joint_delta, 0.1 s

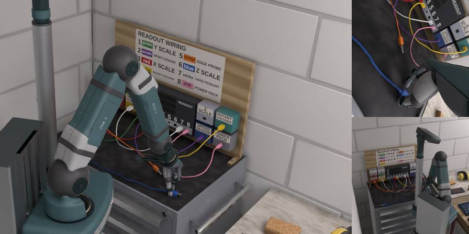R joints -54 26 132 -8 -27, 317 347 9, 18 -21 -96, 25 95 -17, 19, tips 15 7 124, 21 43 118, 5 40 64. Torso joints 732. Base. Camera 471 -1155 1118, -10 87 -48, 99 15 6

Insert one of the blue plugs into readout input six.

R487503498490466499t500500500m500500501 B500500500
